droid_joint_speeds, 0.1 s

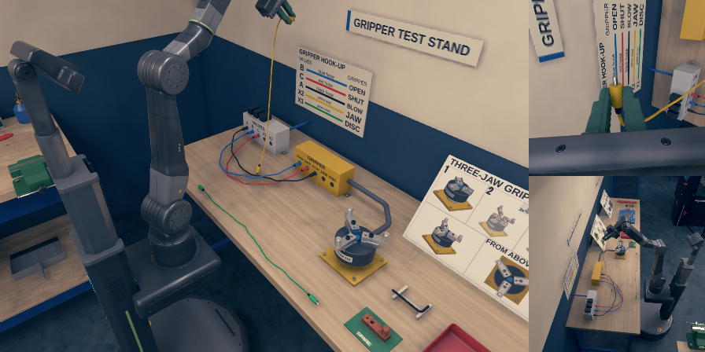R joints -15 18 28 -7 91 97, 586 48 1474, 69 6 -72, -72 -6 -69, 13. Torso joints 405. Base. Camera -210 -913 1764, 47 66 -59, 81 -59 -2

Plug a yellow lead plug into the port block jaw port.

[0.00, 0.01, -0.04, 0.00, 0.03, 0.00, 1.00, 0.000, 0.000, 0.000, 0.00]
